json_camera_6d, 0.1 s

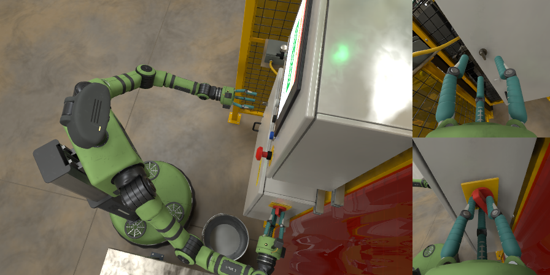R 254 275 1077, 32 -85 41, 85 7 -52, 23. L 215 -171 1387, 97 20 -10, -22 91 -34, 56. Camera 2163, -3 -36 -93
{"right": {"position": [0.254, 0.275, 1.077], "rotation": [-0.411, -0.518, -0.750, 0.853, 0.072, -0.517], "gripper": 0.023}, "left": {"position": [0.215, -0.171, 1.387], "rotation": [-0.026, -0.358, -0.933, -0.221, 0.912, -0.344], "gripper": 0.056}}

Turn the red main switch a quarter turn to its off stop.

{"right": {"position": [0.255, 0.276, 1.080], "rotation": [-0.714, -0.499, -0.491, 0.601, -0.078, -0.796], "gripper": 0.000}, "left": {"position": [0.215, -0.171, 1.387], "rotation": [-0.026, -0.359, -0.933, -0.221, 0.912, -0.345], "gripper": 0.056}}
